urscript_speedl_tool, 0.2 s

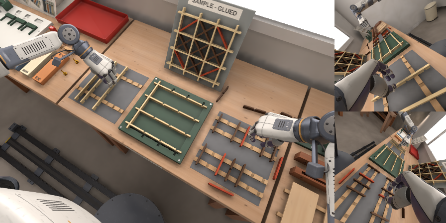R 247 602 191, 0 100 0, -86 0 51, 7, tips 15 31 124, 16 62 125, 6 44 74, -10 40 66, -21 39 59. L -285 687 487, 7 100 -5, -86 8 51, 14, tips 15 -32 125, 24 -62 125, 6 -61 125, -10 -40 66, -21 -39 59. Camera 740, -5 89 45, 100 5 0

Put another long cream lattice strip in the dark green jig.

speedl(in_tool([0.000, 0.000, 0.000, 0.00, 0.00, 0.00]), a=5) # right
rq_move(237) # right
set_thumb([0.000, 0.000, 0.000]) # right
set_index([0.000, 0.000, 0.000]) # right
set_middle([0.000, 0.000, 0.000]) # right
set_ring([0.000, 0.000, 0.000]) # right
set_little([0.000, 0.000, 0.000]) # right
speedl(in_tool([-0.004, 0.011, 0.027, 0.00, 0.00, 0.00]), a=5) # left
rq_move(218) # left
set_thumb([0.000, 0.000, 0.000]) # left
set_index([0.000, 0.000, 0.000]) # left
set_middle([0.000, 0.000, 0.000]) # left
set_ring([0.000, 0.000, 0.000]) # left
set_little([0.000, 0.000, 0.000]) # left
